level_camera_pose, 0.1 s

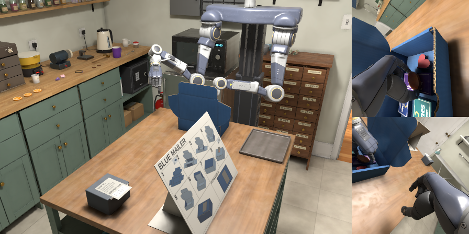R -106 636 1615, 1 99 -17, 6 -17 -98, 28, tips 15 17 125, 15 77 126, 6 43 74, -10 40 66, -21 39 60. L 118 771 1475, 4 97 -26, 99 0 14, 30, tips 15 -17 124, 15 -79 125, 7 -45 63, -10 -43 56, -22 -42 51. Base. Camera 1685, -1 45 89, 100 2 0
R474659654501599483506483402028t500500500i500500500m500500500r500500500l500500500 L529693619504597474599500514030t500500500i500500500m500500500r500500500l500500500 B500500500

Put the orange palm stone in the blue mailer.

R474659654501599483506483402055t500480500i500519500l499500500 L530693619504597474599500514032t500502500i500498500r500501500
